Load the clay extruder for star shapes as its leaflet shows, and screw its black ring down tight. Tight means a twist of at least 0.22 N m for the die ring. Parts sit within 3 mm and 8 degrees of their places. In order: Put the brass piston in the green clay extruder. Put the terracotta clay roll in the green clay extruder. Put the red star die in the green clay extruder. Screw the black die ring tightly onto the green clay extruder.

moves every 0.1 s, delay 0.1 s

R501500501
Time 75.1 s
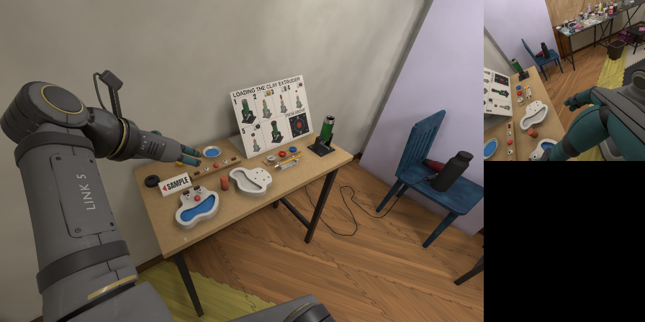C540 R464571342493561579591536481080t513490603i518589604m503589605e484573255

B503498502
B512494509
B524488518
B536481527
B546476534
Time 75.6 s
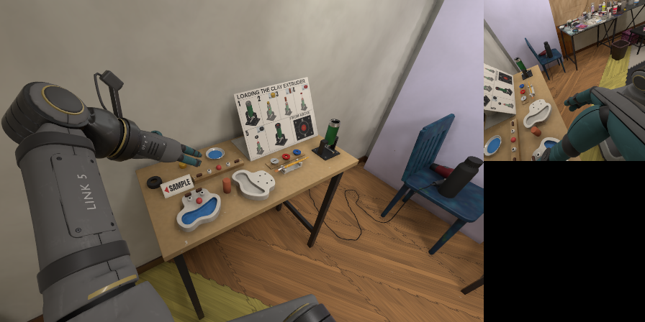C540 R465571343493561579591536481080t513490603i518589604m503589605e483573254

B554473540
B559471544
B561470546
B560471545
B556472542
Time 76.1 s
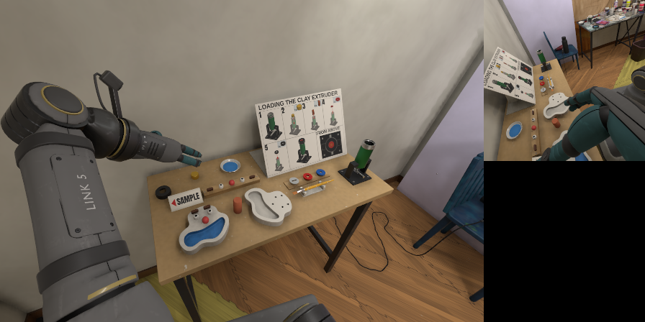C540 R464571342493561579591536481080t513490603i518589604m503589605e483574252

B549475537
R501499500 B540479531
B529485523
B517491513
hold
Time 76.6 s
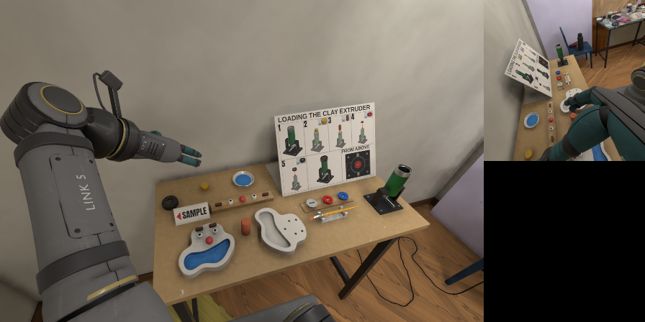C540 R464571342493561579591536480080t513490603i518589604m503589605e483574254

hold
hold
hold
hold
hold
Ri498500500m500490501
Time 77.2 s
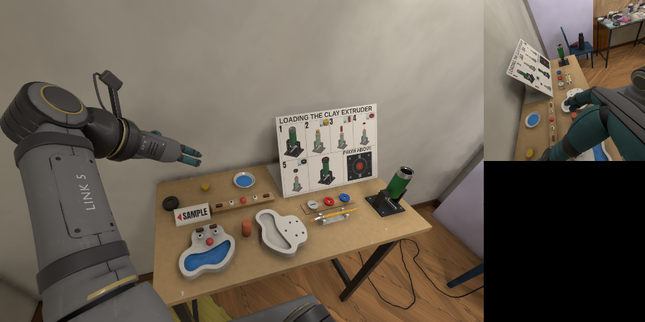C540 R464571342493561579591536481080t513490603i518589604m503589605e484574255

Ri497500500m500464490
Ri496500500m501451469
Ri497500500m502464462
Rm501484472
hold
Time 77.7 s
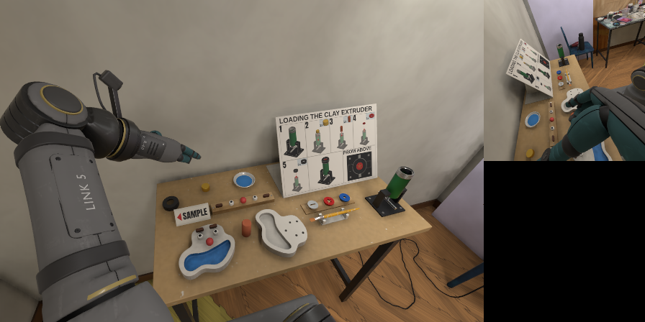C540 R464571342493561579591536481061t513490603i513589604m505538569e484574255

Rm500498494
Rm500499496
R502502507t500505501i500496501
R504507518498499500500t500510501i500490501
R507513534497497499500t500512501i500488501
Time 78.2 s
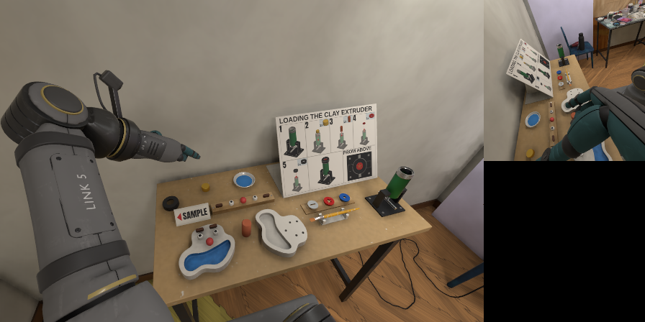C540 R465572345493561579591536481049t513497604i513581605m505536563e483574256

R510520551495495498500t500513500i500487500
R512526562494494498500t500504500i500496500
R514531568493492498500t500517499i500483499m500500498
R515535570492491498500t500503500i500498500m500500499
R517538570491489497500t501514499i501487499m500500499
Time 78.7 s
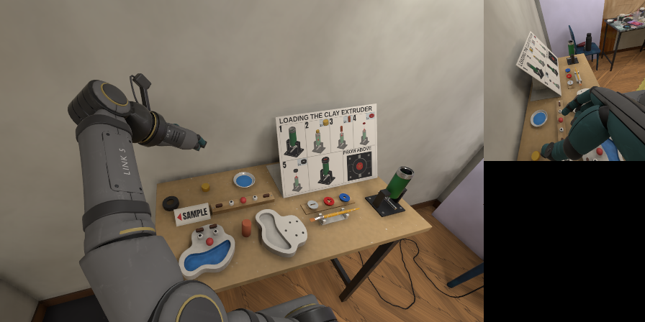C540 R468581365489567573594532485026t513512604i513565605m505536562e481573269

R518542567491487497500t500496500i500505500m500500501
R520547562490484496500i499505500
R522552550490481496500
R521554534491478496500
R519555515493475496500e509489492
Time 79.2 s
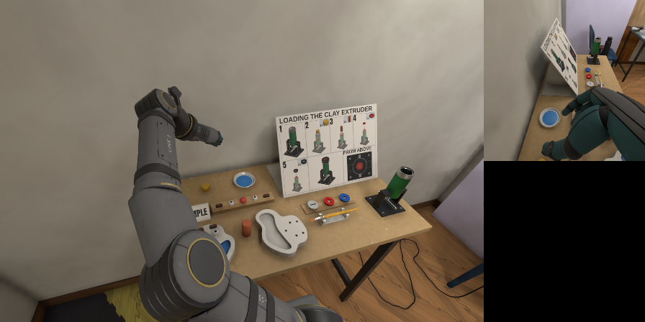C540 R475599386479577560597526500032t513508604i513570605m505536563e481575282

R515553498495474496500e512483478
R511552485497473495500
R506550478499473495500
R502549478501473494500
R498548483503473494500
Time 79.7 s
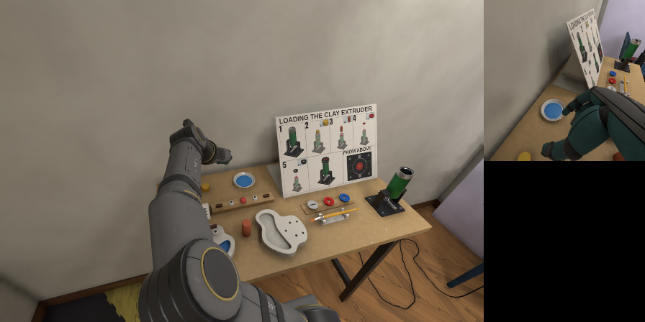C540 R478619382465581547592520533032t513508604i512570605m505536563e486569273

R494548492505473494500
R490549504506474494500
R487548518507475493500
R485548533509477493500
R485544540509480494500
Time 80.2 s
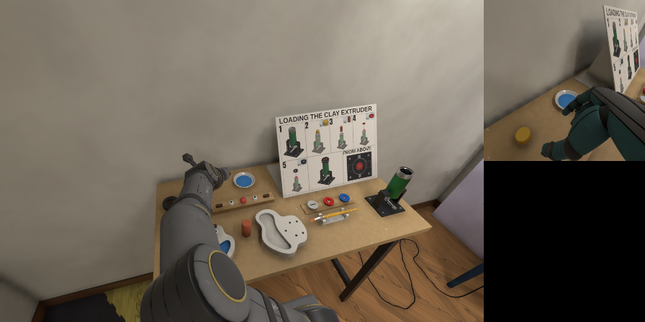C540 R474638384458581540577509563032t513508604i512570605m505536563e486569275

R487536540507484495500
R491525532505489497500
R495514520503493498500
hold
R500502504
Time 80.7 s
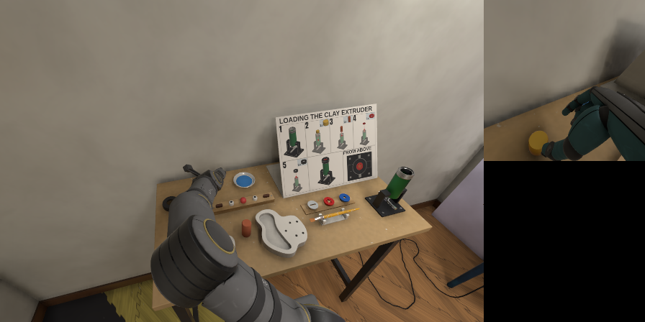C540 R471648395456581539567500575032t513508604i512570605m505536563e484574287

hold
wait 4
R501499502
hold
hold
hold
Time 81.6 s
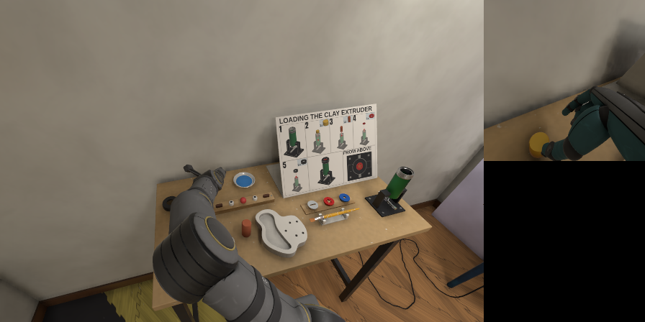C540 R471647395456581539567500575032t513508604i512570605m505536563e484574287

hold
R497508499
R492516499
R488525502
R486527505
R488526508
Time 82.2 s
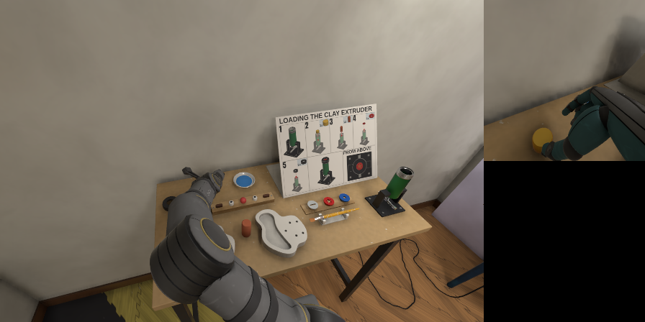C540 R468652396456581539566500575032t513508604i512570605m505536563e481578289

R489522508
R493515506
hold
hold
hold
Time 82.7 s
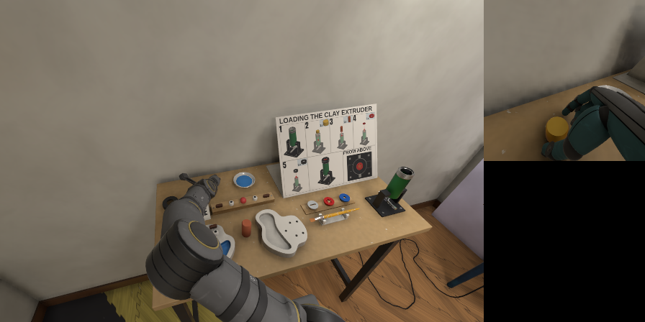C540 R465659398456581539567500575032t513508604i512570605m505536563e478583291

hold
Rt500504500i500497500
Rt500506500i500495500
Rt500506500i500495500
R501499500t500505500i500495500
Rt500504500i500495500
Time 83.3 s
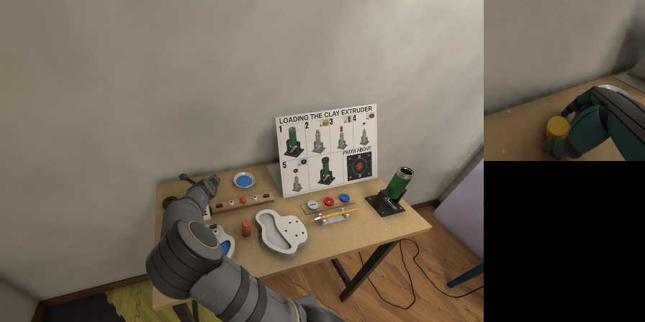C540 R465659398456581539567500575023t513514604i512565605m505536563e478583291

Rt500504500i500495500
Rt500504500i500495500
Rt500504500i500495500
Rt500499500i500495500
Rt500502499i500497499
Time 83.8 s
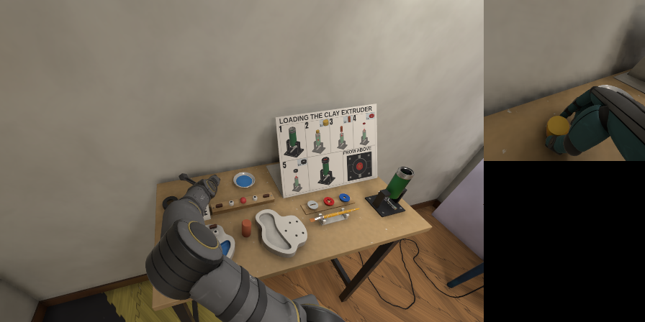C540 R465659398456581539567500575018t513517605i513559606m505536563e478583291

Rt500510498i501491498m500500498
Rt501517496i502486496m500500497
Rt501519495i502484495
Ri502483495m500500497
R501498500
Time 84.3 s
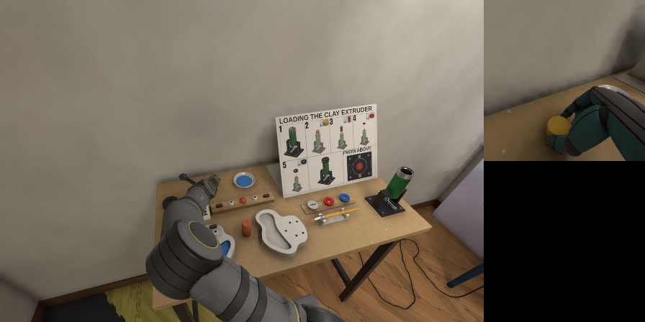C540 R465659398456581539567500575015t512519604i512558605m505536559e478583291

R501488500t502517496m500500497
R502476500
R507461499m501500497
R515451497
R529448493500503501500
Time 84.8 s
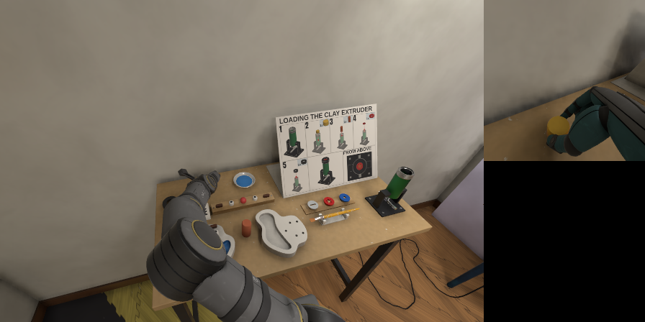C540 R466650397456581539567500575015t513519604i512558605m506536555e481578289

R543451488500505501500m500501498
R555459482500506500500
R562466479500505500500
R566471477500504500500
R568473476
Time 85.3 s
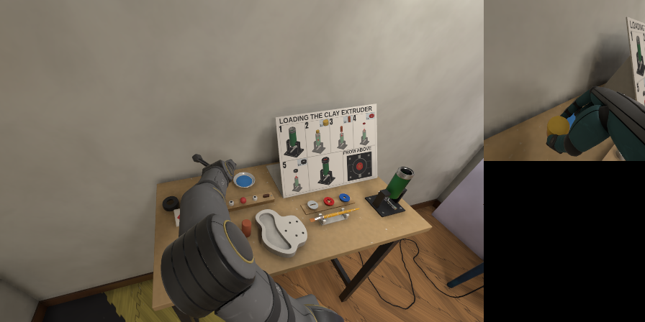C540 R485634391458580542571500571015t513519604i512558605m506537553e492565280

R569474476500503500500e549472477
R569475477499503500500e549476476
R569476479499504500500e546482477
R570478481499505500500
R571479483499507500500
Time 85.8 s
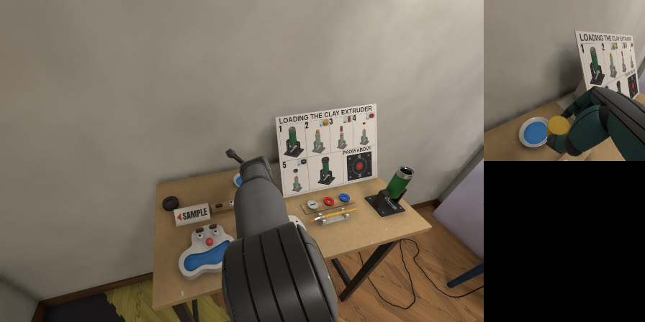C540 R513623382460580544574500567015t513519604i512558605m506537553e509556271

R572480485499509500500
R573481489499512500500
R573482491500514500500
R574483494500516500500
R574485496500518500500
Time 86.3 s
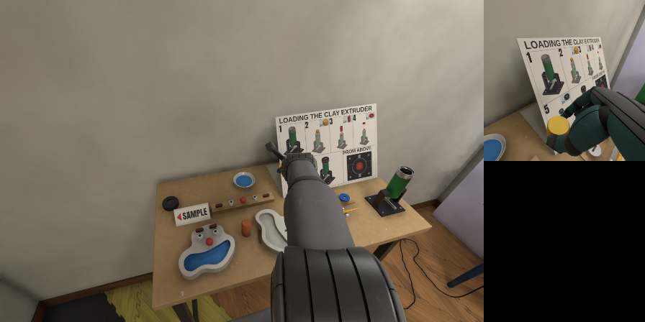C540 R538617378466580549583501556015t513519604i512558605m506537553e516554267

R575487498500520499500
R575489500500522499500
R574490501500523499500
R574492501500524500500
R574494501500525500500
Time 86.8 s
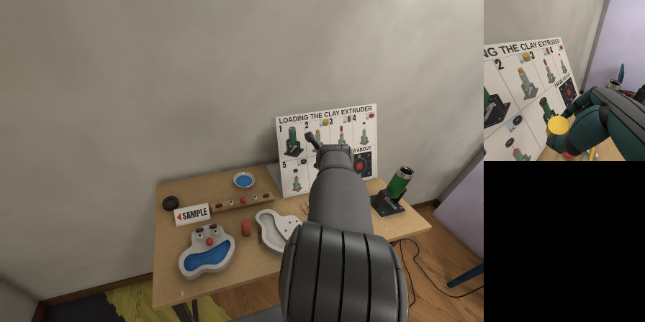C540 R569612378483581556596501528015t513519604i512558605m506537553e520554273

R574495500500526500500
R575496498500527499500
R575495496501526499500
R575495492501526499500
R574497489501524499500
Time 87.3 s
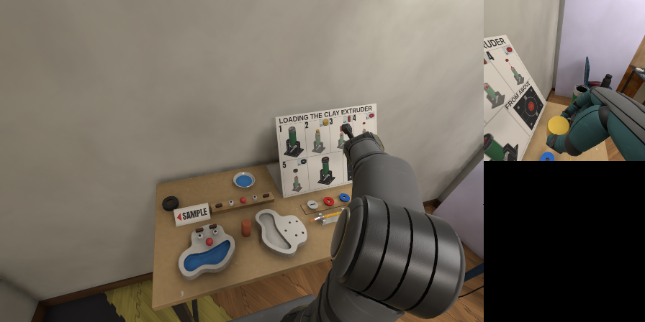C540 R598611376502581559600501495015t513519604i512558605m506537553e537554278

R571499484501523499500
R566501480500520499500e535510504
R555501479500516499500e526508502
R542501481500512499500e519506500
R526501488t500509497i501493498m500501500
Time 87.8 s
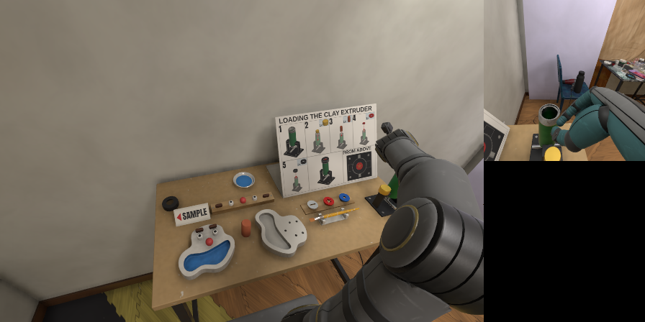C540 R619612370515581557597501474000t514533601i515543601m506537553e551558280

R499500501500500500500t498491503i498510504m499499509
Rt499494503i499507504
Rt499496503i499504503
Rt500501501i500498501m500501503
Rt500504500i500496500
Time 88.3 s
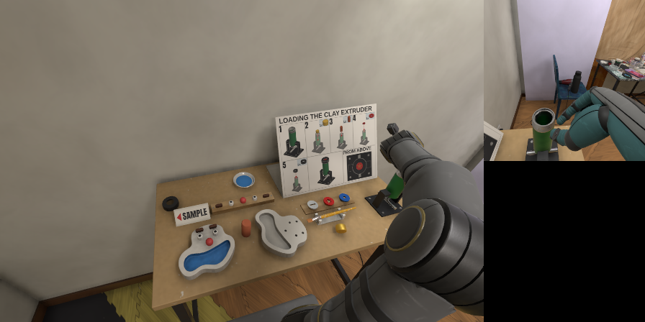C540 R619612370515581557596501474001t513529604i513549605m505536562e551558280

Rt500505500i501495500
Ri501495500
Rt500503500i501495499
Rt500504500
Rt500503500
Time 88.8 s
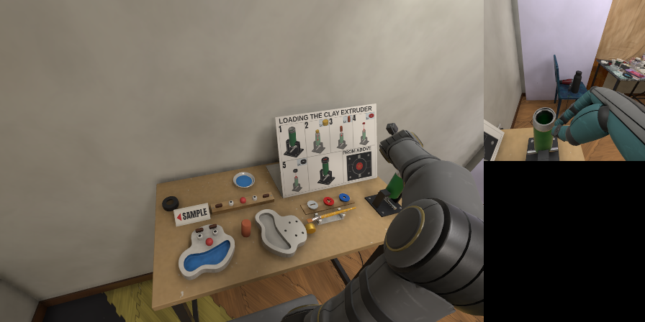C540 R619612370515581557597501474000t513533605i514543605m505537563e551558280

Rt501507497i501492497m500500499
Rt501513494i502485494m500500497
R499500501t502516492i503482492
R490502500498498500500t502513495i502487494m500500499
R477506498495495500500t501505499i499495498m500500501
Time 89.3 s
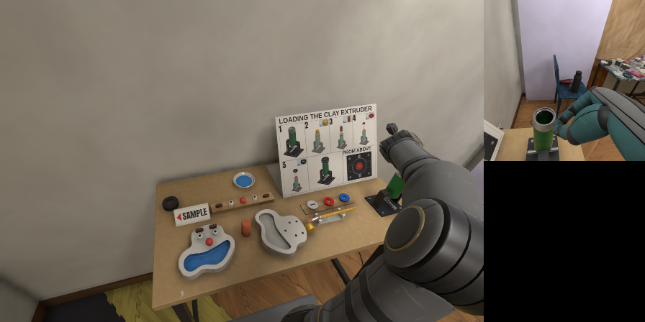C540 R618612370514581557597501475000t511535604i514542605m505537560e550558280

R459510499491492500500t502498501i500503500m500500502
R445514500488490500500t501498501i499505501m500500502
R436521501486489500500t501498500
R432527500485488500500
R433535497485487500500
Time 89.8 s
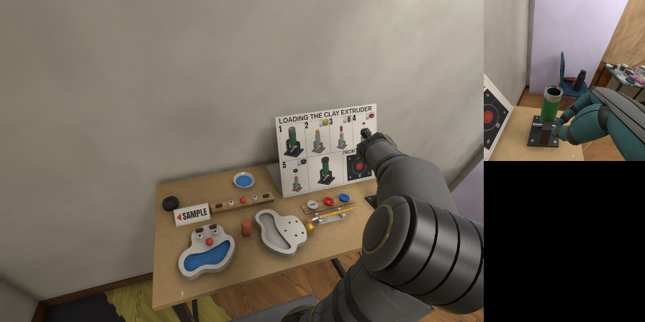C540 R599618369509588546599498486000t513532604i513546606m505537562e541555279

R436539493485486500500
R438542488485485500500
R439542484485484501500
R438534478484483501500
R436525474484482501500e449500488
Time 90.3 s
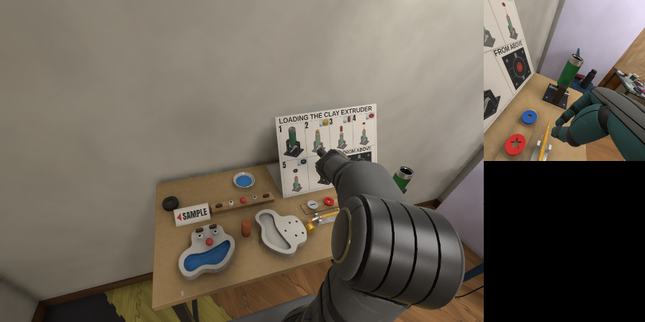C540 R572634363500596528600497509000t513532604i513547606m505537562e531554279

R438517473484483500500e445502483
R443513474485484500500e453504482
R458517481489488500500e474503489
R473522488e494500499
R487521495e505499505
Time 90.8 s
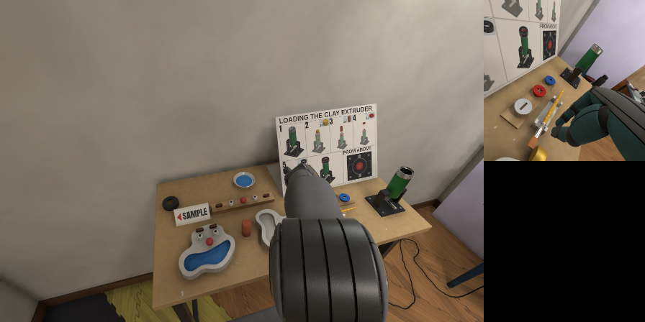C540 R555641355498599512597499526000t513532604i513547606m505537562e516555274

hold
hold
hold
hold
hold
R498506501500497498500
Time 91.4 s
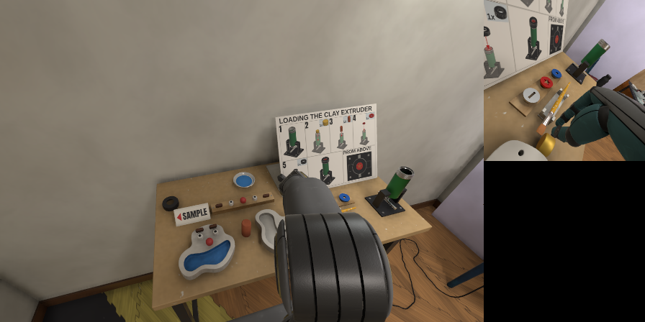C540 R554644355497599512596500526000t513532604i513547606m505537562e518554275

R496512501501494495500
R496519501501494495500
R497522502e512500514
R498520503501498499500e505501515
R499517502e492503514
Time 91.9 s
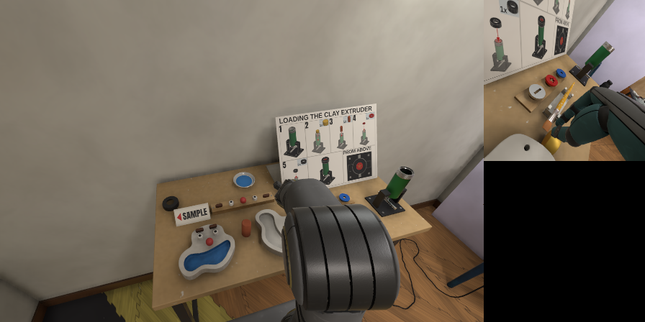C540 R552650355501599513595495532000t513532604i513547606m505537562e520554279

R499513501
R500510500
hold
R501503499
R501501499
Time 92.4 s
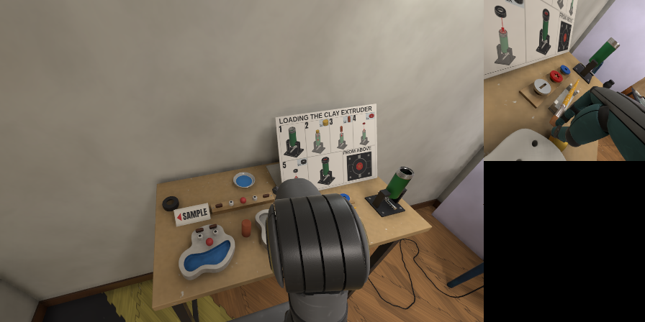C540 R552653355501599513595495532000t513532604i513547606m505537562e516555282

R501500498
R501499497
R502498496
R502497494e509498492
R503497493e509498491
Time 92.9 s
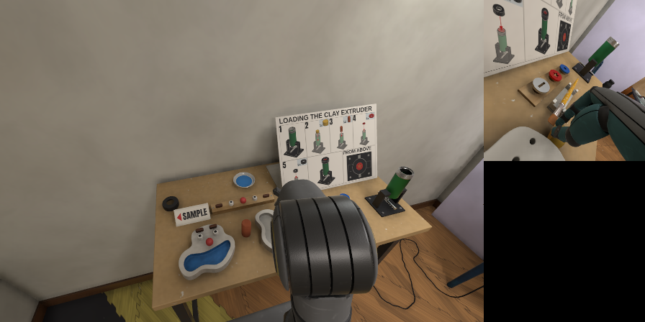C540 R553653354501599513595495532000t513532604i513547606m505537562e518555280

R503497492e504499491
R504498491i500500499e497499491
R504498491
R504499490
R504500490
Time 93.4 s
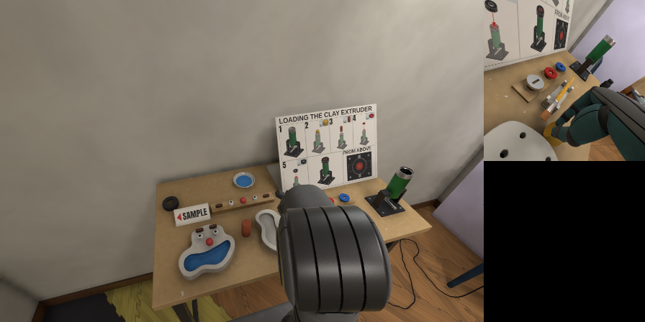C540 R554652350501599513595495532000t513532604i514546605m505537562e517555277

R504501490
R503501492t500502500
Rt501506498i501496498m500500498
Rt500499500i500501500m500499500
Rt500502499i500498500m500500499
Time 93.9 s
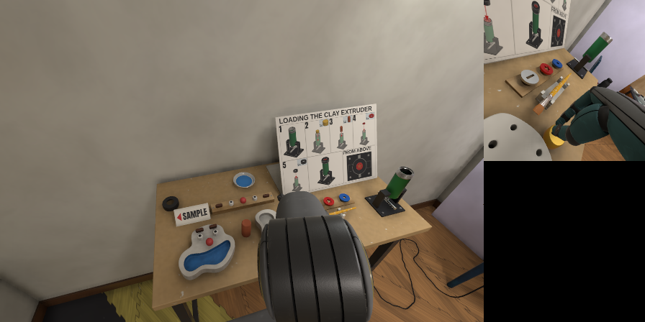C540 R555653347501599513595495532000t513534604i514546605m505536562e514555275

Rt500504499i500496499m500500497
Rm500500497
Rm500500497
R501500500499503500500t500497501i500502501m500500503
R502502499497508501500m500499503
R503504497495514502500
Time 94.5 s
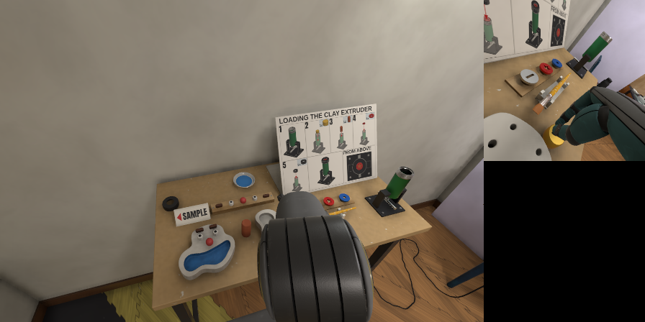C540 R555653347501599512596496528000t513533604i514546605m505536561e515555275

R504505496494518502500m500500501e562497516
R504504496494520502500e578501517
R504503497495519502500e576506517
R504504498496515501500
R503507498
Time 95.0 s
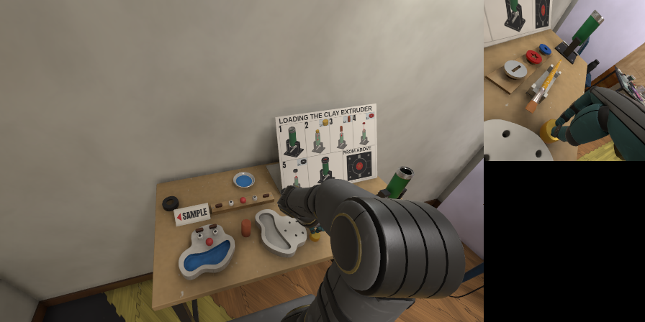C540 R556654345500600505600500505000t513532605i514546605m505536562e538555281

R502507499498505500500
hold
R500503500
hold
Ri499501500
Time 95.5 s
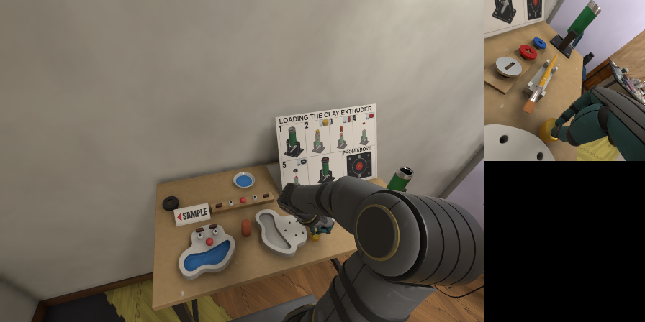C540 R557655345500600504600500502000t513532604i514546605m505536562e543556283

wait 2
R505502501500501500500
R512502502501502500500
R518501504502502500500i499501501
R522502505503503500500i500500501
R523501505503503500500t501502500i500499500
R523501505503503500500t501503499
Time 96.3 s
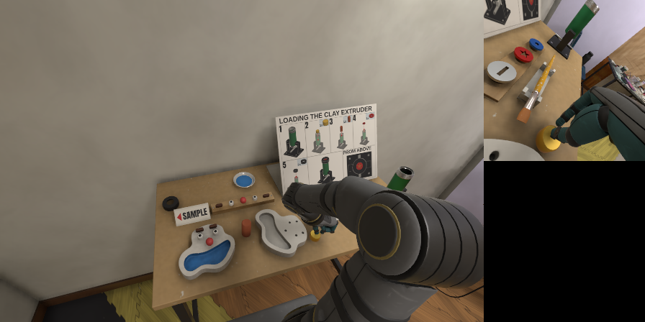C540 R562655346500600506600500499000t512530605i513547606m505536562e544556283

R524501505503503499500
R523501505504503499500
R522500505504503499500
R522501505504503500500t500499501
R522501505503503500500
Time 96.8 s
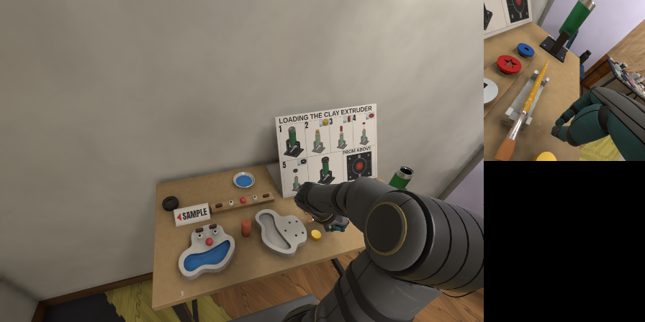C540 R570655348501599510600500496000t513533604i514546606m505536562e547557283

R522502505503503500500t500499500
R517502504
R510502502502502500500
hold
hold
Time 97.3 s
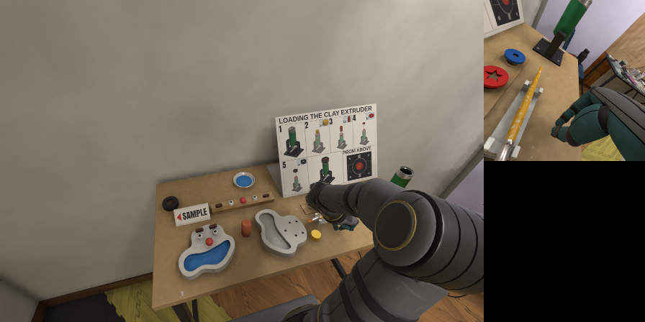C540 R576656349501599514600500492000t513532604i514546606m505536562e550558283

hold
R499489500500501500500t500498500i500502500
R497480500500503500500t500493500i499508500
R492476500500509499500t500488500i499513500
R487480500500515499500t500484500i499517500
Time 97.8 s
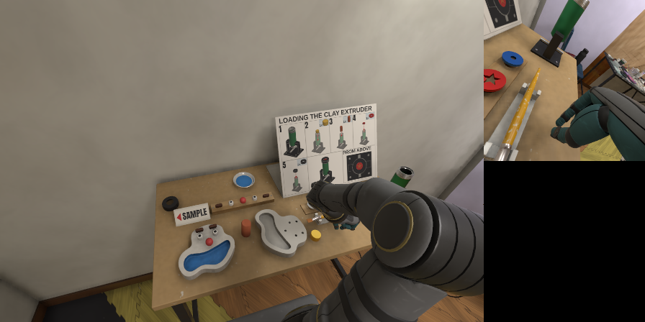C540 R576653349501599514600500490003t513528604i513550606m505536562e546557282

R482485499500521499500
R479487498500524500500
R478487497500526500500
R478485496500527500500e507505512
R477484495500528499500e505504511
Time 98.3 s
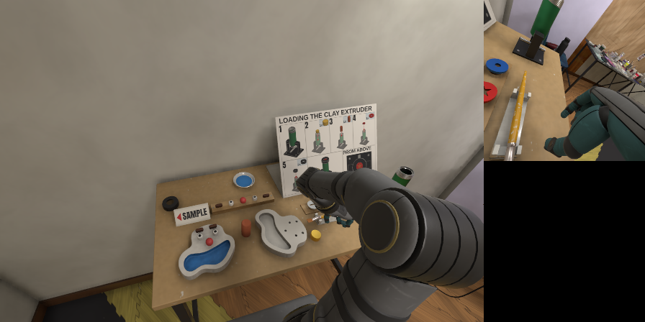C540 R570647348506599514593500463024t513514604i512565606m505536562e545557285

R477482493501528499500e503503509
R476479492501527499500
R477478491501527500500
R476477491500527500500
R476478492500527500500
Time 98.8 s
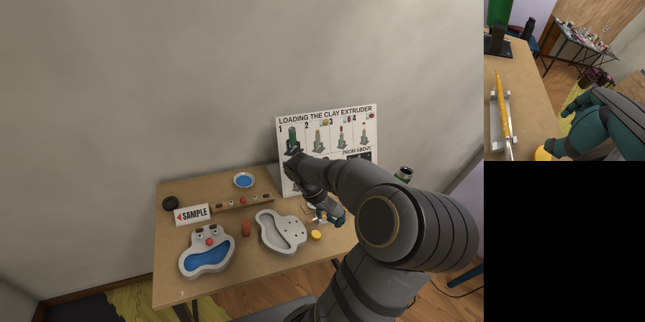C540 R560639345512599512571500430024t513514604i512565606m505536562e545558287

R479487494500526499500
R483499496500523500500e502505514
R490514499500516500500e502506516
R495522501500510500500e498505516
R499520501e497504512
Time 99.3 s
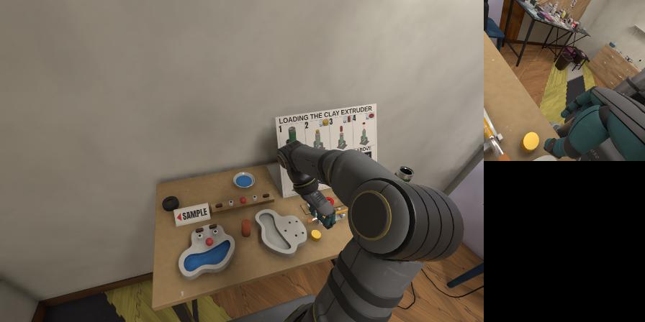C540 R554638344515598509551500414024t513514604i512565606m505536562e545559292

R500513501
R501506500500500500500
R500502500
hold
hold
